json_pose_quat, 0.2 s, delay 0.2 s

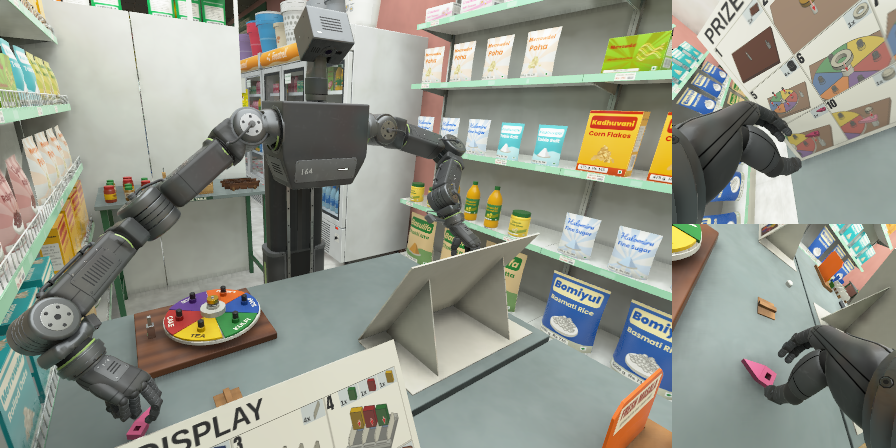R 427 -526 45, 0 0 -100, 51 86 0, 42, tips 13 12 104, 20 67 105, 5 67 105, -8 34 55, -18 33 50. L 379 319 122, 0 0 -100, -97 -26 0, 31, tips 13 -17 105, 20 -61 106, 6 -61 106, -9 -34 56, -18 -33 50. Base. Camera 970 -470 540, -81 49 -32, 50 86 3
{"right": {"position": [0.427, -0.526, 0.045], "rotation": [0.002, 0.262, 0.965, 0.000], "gripper": 0.042, "thumb": [0.013, 0.012, 0.104], "index": [0.020, 0.067, 0.105], "middle": [0.005, 0.067, 0.105], "ring": [-0.008, 0.034, 0.055], "little": [-0.018, 0.033, 0.050]}, "left": {"position": [0.379, 0.319, 0.122], "rotation": [0.000, -0.793, 0.609, -0.002], "gripper": 0.031, "thumb": [0.013, -0.017, 0.105], "index": [0.020, -0.061, 0.106], "middle": [0.006, -0.061, 0.106], "ring": [-0.009, -0.034, 0.056], "little": [-0.018, -0.033, 0.050]}, "base": [0.000, 0.000, 0.000]}

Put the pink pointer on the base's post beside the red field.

{"right": {"position": [0.427, -0.525, 0.038], "rotation": [0.001, 0.258, 0.966, 0.001], "gripper": 0.039, "thumb": [0.013, 0.015, 0.104], "index": [0.020, 0.064, 0.105], "middle": [0.005, 0.064, 0.105], "ring": [-0.008, 0.033, 0.055]}, "left": {"thumb": [0.013, -0.017, 0.104], "middle": [0.006, -0.062, 0.106], "little": [-0.017, -0.033, 0.050]}}
